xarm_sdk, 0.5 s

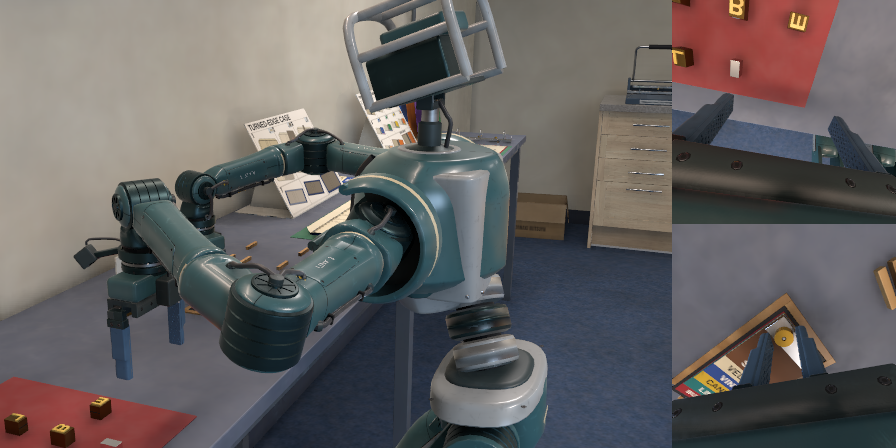R 488 -35 35, 0 -1 -100, 92 -40 0, 27. L 311 388 115, 0 0 -100, -2 -100 0, 109. Base. Camera -267 1193 557, 35 -90 -26, -93 -36 0
right.set_servo_cartesian([488.0, -34.7, 35.4, 179.9, 0.6, 66.2])
right.set_gripper_position(211)
left.set_servo_cartesian([311.2, 387.7, 115.5, -179.9, -0.2, -1.3])
left.set_gripper_position(842)
base.move(0.0, 0.0, 0.0)

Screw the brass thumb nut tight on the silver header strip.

right.set_servo_cartesian([488.0, -34.7, 36.3, 179.5, 0.6, 8.1])
right.set_gripper_position(80)
left.set_servo_cartesian([311.1, 387.6, 115.2, -179.9, -0.2, -1.3])
base.move(-0.1, -0.1, 0.0)
